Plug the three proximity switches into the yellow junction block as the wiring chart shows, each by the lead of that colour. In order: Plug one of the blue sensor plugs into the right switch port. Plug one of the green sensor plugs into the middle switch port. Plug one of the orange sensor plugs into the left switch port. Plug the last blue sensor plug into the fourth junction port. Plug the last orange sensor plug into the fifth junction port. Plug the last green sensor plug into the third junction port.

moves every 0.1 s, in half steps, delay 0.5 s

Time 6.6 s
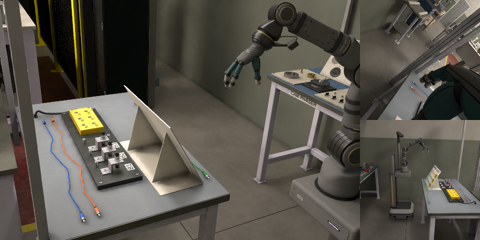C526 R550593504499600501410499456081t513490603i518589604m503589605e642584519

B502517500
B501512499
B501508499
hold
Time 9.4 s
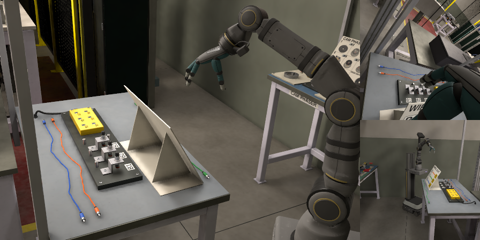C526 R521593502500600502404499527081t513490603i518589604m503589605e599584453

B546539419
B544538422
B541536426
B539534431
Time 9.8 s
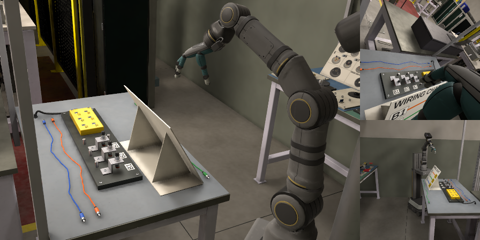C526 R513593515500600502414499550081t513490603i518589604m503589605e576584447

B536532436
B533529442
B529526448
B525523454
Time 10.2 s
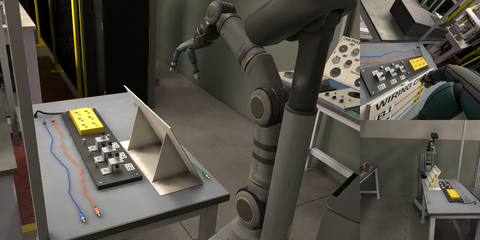C526 R508593528500600502428499569081t513490603i518589604m503589605e554584447

B522521460
B518517467
B514513474
B510509482
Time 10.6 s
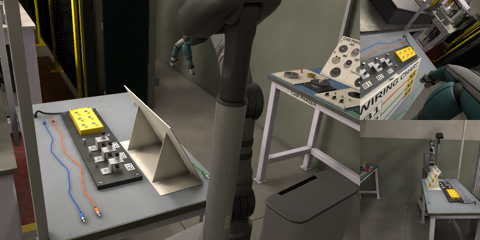C526 R507593539501600502442499581081t513490603i518589604m503589605e537584451

B506506489
hold
hold
hold
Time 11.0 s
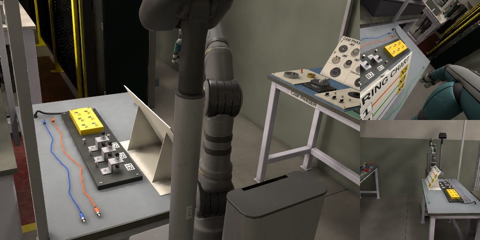C526 R507593546501600501452499588081t513490603i518589604m503589605e527584455

hold
hold
R485510489500494500500t500503501i500497501m500496500
R468522474500488500500t500509501i500491501m500491500
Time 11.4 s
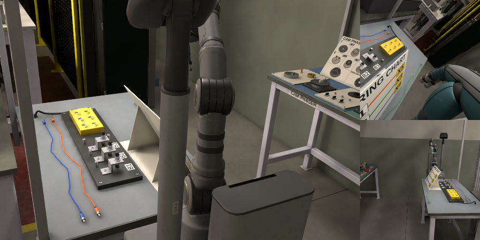C526 R508593548501600501455499589081t513490603i518589604m503589605e524584457

R444544459498480502500t500512501i500489501m500488500
R430564450498474502500t500512500i500488500m500488500
R413586441498466502500t500511500i500490500m500488500
R406600435499460504500t500511500i500489500m500488500
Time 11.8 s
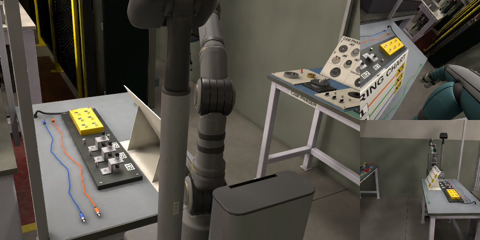C526 R508593548501600501455499589081t513490603i518589604m503589605e524584457

R400608430499452504500t500513500i500488500m500488500
R400610430497446507500t500512500i500489500m500488500
R403612431497442507500t500511500i500490500m500493500
R405614433498440509500t500503500i500494500m500495500
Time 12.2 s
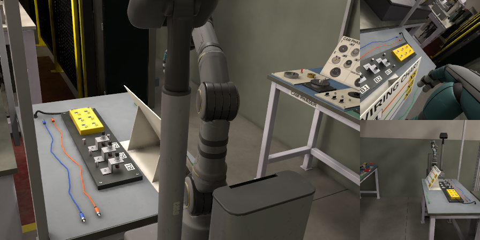C526 R498602540500600501444499583062t513502605i518576605m503577605e525584449

R408614434499436506500t500503500i500496500m500497500
R408614434499436506500t500502499i500497499
R410616436501434506500t501510498i500492498m500496499
R412618436501436506500t500502500i500499500m500499500
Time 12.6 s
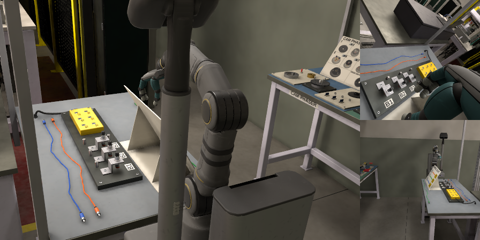C526 R480621528497600500422498563034t513516605i518563606m503562605e528586440

R412618436503438503500t500507499i500496499m500497499
R410618434503442503500t499497501i500504501m500501500
R412620436504444501500
R419620438506448499500t500496501
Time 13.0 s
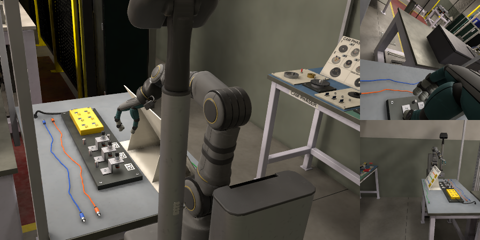C526 R463641515494600498404495529025t513520604i518557605m503558605e530585443

R430616444505454497500
R440606452505460497500
R453588465505468495500
R466572477505474495500
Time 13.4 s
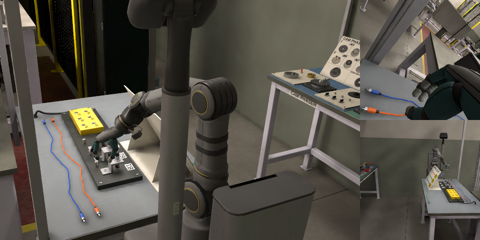C526 R447663503493600497401493491019t513524604i518555605m504557605e523584453

R481550488503480497500
R491534496502486500500
R498518502
R500506502500498500500
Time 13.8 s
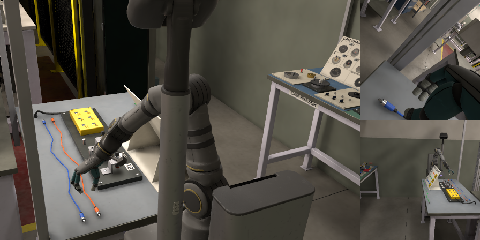C526 R434683493496600499407496464024t513522605i518557605m503558605e509587465

hold
hold
hold
hold
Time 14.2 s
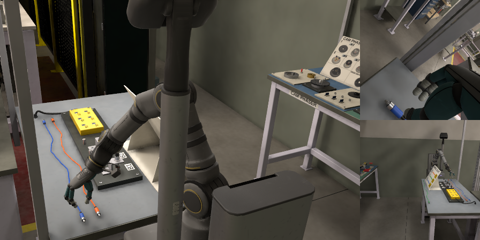C526 R431692490499600501412499453024t513521605i518557605m503558605e501591471

hold
R503498503
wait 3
R501520504
R499540504
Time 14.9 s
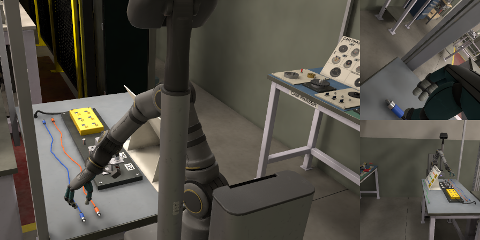C526 R431692490499600501412499453024t513521605i518557605m503558605e501592472

R499552504
R498548502
R500540502
R500530500
R500522500
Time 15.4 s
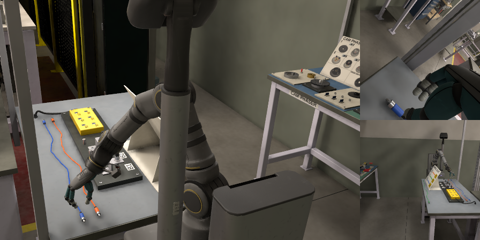C526 R431693491499600501412499453024t513521605i518557605m503558605e501592472

R500514500
hold
hold
hold
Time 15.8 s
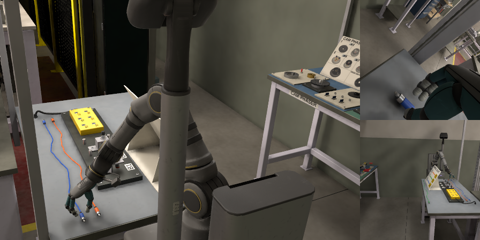C526 R431702491499600501412499453024t513521605i518557605m503558605e497596477

Rt500506500i500495500m500496500
hold
Ri500495500
R500502500t500507499i500494500m500496500
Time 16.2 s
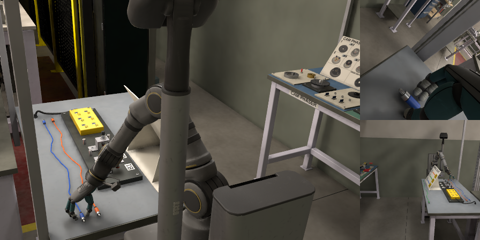C526 R430704491499600501412499453024t513521605i518557605m503558605e495597479

R500500500t500507499i500495500m500496500
R500498500i500494500m500496501
Rt500505500i500494500m500496500
R502494502t500499500i500499499m500495500
R502486502
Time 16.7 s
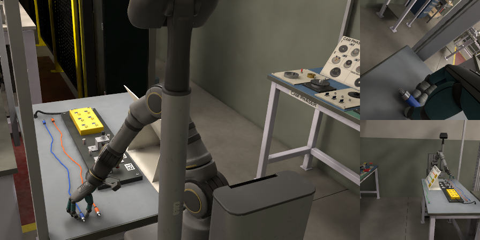C526 R431704491499600501412500453017t513524605i518553605m504554605e495597478

R502476502t501506498i500495498m500499499
R502468500t501512496i499492498m500500499
R502460500t501514496i499491498m500500499
R502458500t501512497m500498499
